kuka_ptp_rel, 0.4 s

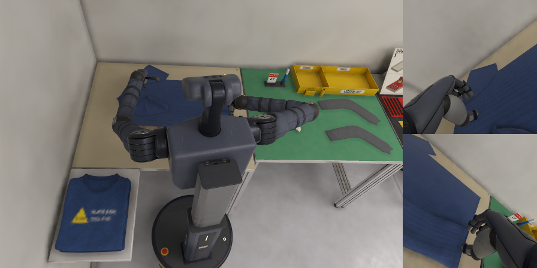R joints 52 66 -83 123 24 -67 83, 460 -273 85, -1 0 -100, 98 -18 -1, 30, tips 15 25 125, 21 69 125, 4 70 125, -13 70 122, -28 72 109. L joints 48 17 -39 57 29 -46 13, 747 179 82, 17 -3 -98, -97 18 -18, 30, tips 15 -24 124, 21 -69 125, 4 -70 125, -13 -70 122, -28 -72 109. Torso joints 780. Base. Camera -486 216 1338, 54 -19 -82, -21 -97 9

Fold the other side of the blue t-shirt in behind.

R: PTP_REL {A1 -0.05, A2 0.15, A3 0.00, A4 0.28, A5 -0.14, A6 -0.08, A7 0.13}
L: PTP_REL {A1 -0.20, A2 0.20, A3 0.04, A4 0.61, A5 -0.15, A6 -0.23, A7 0.24}
SET_base({forward 14.1, left 0.0, turn_left 0.00})
